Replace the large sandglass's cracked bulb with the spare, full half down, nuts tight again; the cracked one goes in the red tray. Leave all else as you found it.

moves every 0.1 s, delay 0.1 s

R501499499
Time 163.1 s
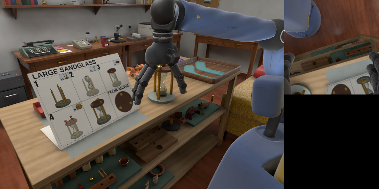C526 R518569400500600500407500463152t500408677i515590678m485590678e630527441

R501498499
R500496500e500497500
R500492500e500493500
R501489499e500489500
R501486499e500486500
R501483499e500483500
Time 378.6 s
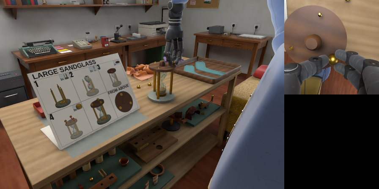C526 R542567494500600499561501579012t500483676i515516678m485517678e650459504

R501497498500463500500e502510509
R501498499500463500500
R501498498500463500500
R501498498501466500500
R501498498501472500500e502497497
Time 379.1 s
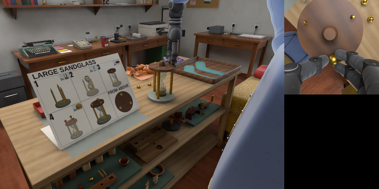C526 R542567494500600499497501600012t500483676i515516678m485517678e651460505

R501498498500481500500
R500497499500491500500
hold
R500498499500500500500
R500499498
hold
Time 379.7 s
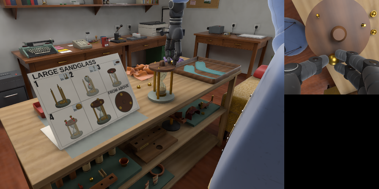C526 R542567494500600500473500596012t500483676i515516678m485517678e651459504

hold
hold
R500499498
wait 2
R500494498
R501489498
R501485498
R500483500500503500500
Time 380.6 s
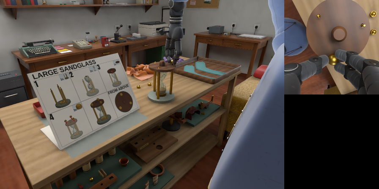C526 R542565494500600500473500596011t500483676i515516678m485517678e652458503

R500484508500510500500
R501487517500518500500e504499499
R501492524500525500500
R499496529501529500500
R497501536501531499500
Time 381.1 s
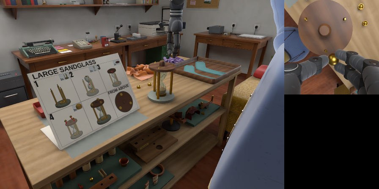C526 R543558500500600499498501600011t500483676i515516678m485517678e654457502

R494504541500533499500
R491507542501533500500e488511511
R489510541501532500500
R489512539501533500500
R489515537501534500500
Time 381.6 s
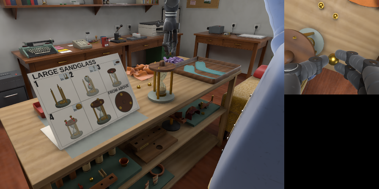C526 R539562522500600499554501584011t500483676i515516678m485517678e648463508

R490517532502536500500e485516514
R491518526502537500500
R492520520501537500500
R493525517501537500500e491521516
R494529515501536500500
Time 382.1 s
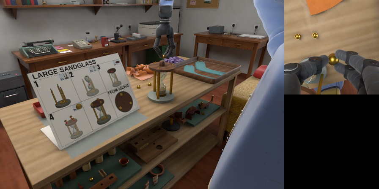C526 R534572539500600499595500532011t500483676i515516678m485517678e641472516

R494531512501536500500
R495535508501537500500
R496537504501537500500e496526516
R498539502501535501500
R500540500501533501500
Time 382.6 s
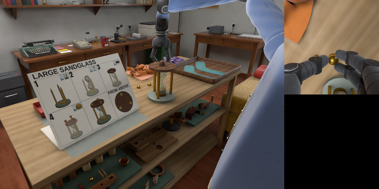C526 R531590546500600499594499465011t500483676i515516678m485517678e637484524

R501538500501527500500
R500532499500521500500e497520510
R500523498500515500500
R500514498501510501500
R500506498501505501500
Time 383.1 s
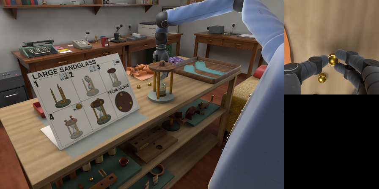C526 R532610546500600500568499426011t500483676i515516678m485517678e635495530

hold
R500499499500500500500
R500498499
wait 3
R500498500
hold
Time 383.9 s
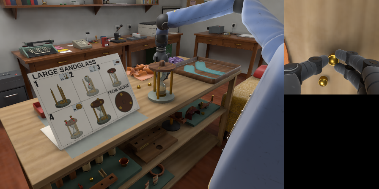C526 R532611546500600500564500423011t500483676i515516678m485517678e636497531

R500498499
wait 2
R500499498
R500501498
R500503499
R501504499
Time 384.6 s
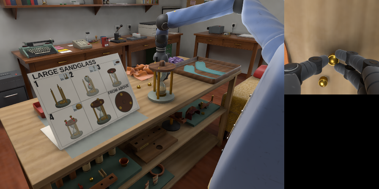C526 R532612546500600500564500424011t500483676i515516678m485517678e636497531

R501504499
R500504499
R500503499
R500502499
hold
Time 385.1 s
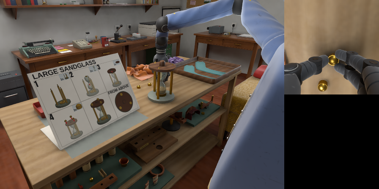C526 R532615546500600500564500423011t500483676i515516678m485517678e636499531

R500499498
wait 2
Rt500508496i500495498m500495498
Rt500503499i500498499m500498499
Rt500499500i500501500m500501500
Rt500498500i500502500m500502500
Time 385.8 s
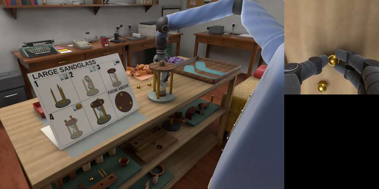C526 R532615546500600500564500423012t500483676i515517678m485517678e636499531

Rt500497500i500503500m500503500
Rt500496500i500504500m500504500
Rt500488500i500512500m500511500
hold
Rt500492500i500508500
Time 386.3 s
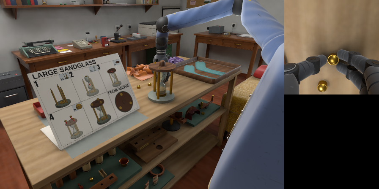C526 R532615546500600500564500423024t500476676i515523678m485523678e636499531

hold
hold
hold
R500492499
R500485499
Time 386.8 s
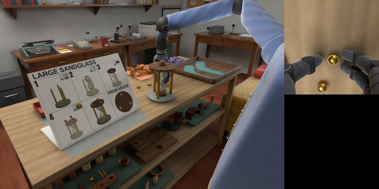C526 R532615546500600500564500423040t500468676i515530678m485530678e636499531

R500477498
R500471498e500487494
R499463498500499500500
R498457497500497500500
R498454496500496499500
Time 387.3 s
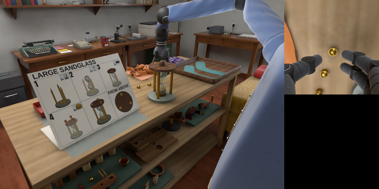C526 R531601546499600500565501424040t500468676i515530678m485530678e637493529

R498454494500495499500e496469483
R499455492500494500500e497463478
R500455489500493500500
R501457485500493499500e499475484
R500460482500493499500e497467477
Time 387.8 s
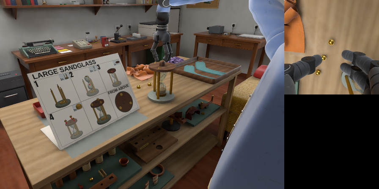C526 R531577542499600500573501432040t500468676i515530678m485530678e638478520

R498462477500493500500e498467475
R498463471500492500500
R498468466500491500500
R497475463500491499500
R495484458499491499500
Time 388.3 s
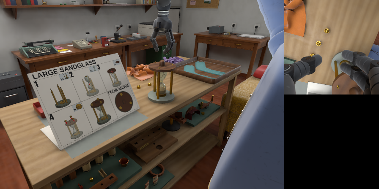C526 R530559528499600501582501443040t500468676i515530678m485530678e639463508

R495490454499491500500e499492492
R496493454499492500500
R497493456499492500500
R497495460499493500500
R498497464499495500500
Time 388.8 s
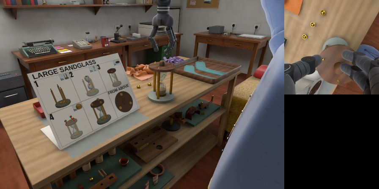C526 R528554505500600500590501457040t500468676i515530678m485530678e639457503

R499503471499497500500
R500508479500498500500e498502502
R500510486500498500500
R500507490
R500504494
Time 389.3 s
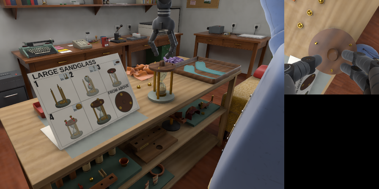C526 R528558493500600501592500462040t500468676i515530678m485530678e637456502

R500500497499500500500
R500499498
hold
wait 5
R500501499
R500503499
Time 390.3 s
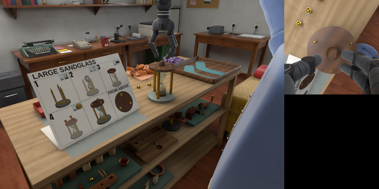C526 R528558493500600500592500462040t500468676i515530678m485530678e637457503

R499506499
R499508499
R500510499
R501511499
R501510499
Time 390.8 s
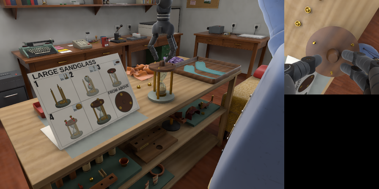C526 R528563493500600500592500462040t500468676i515530678m485530678e636459505

R501509499e500504504
R500507499
R500504499
hold
R500499499
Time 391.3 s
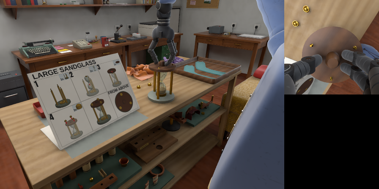C526 R528568493500600500592500462040t500468676i515530678m485530678e636461507

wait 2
Rt500504500i500495500m500495500
hold
Rt500504500m500495500
Rt500504500i500495500m500495500
Rt500504500i500495500m500495500
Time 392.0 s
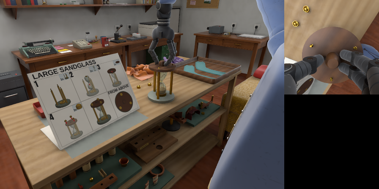C526 R528568493500600500592500462032t500472676i515526678m485526678e636461507

Rt500504500m500495500
Rt500504500i500495500m500500499
Rt500499500i500495500
Rt500502499i500498499m500496499
Rt500509497i500494498m500490498
Rt500514495i500491496m500487497
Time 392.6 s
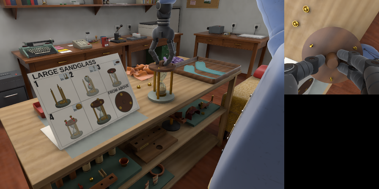C526 R528568493500600500592500462024t500475676i515521678m485523678e636461507

hold
Ri500491497
hold
R500497499
R500496499
R500495499
R500494498
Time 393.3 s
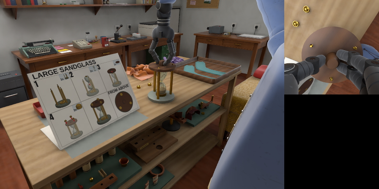C526 R528567494500600500593500462021t500477676i515519677m485522678e636461507

R500494498
R500493499
R500493499
R500492498
R500492498t500515495i500490497m500487496
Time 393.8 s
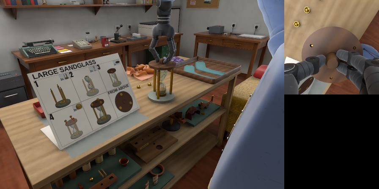C526 R528565494500600500592500462021t500477676i515519677m485522678e637460506

R500491498t500513495i500492497m500489496
R500491498
R500491499t500512496
R500491499
R499492498t500514495i500490497m500487496
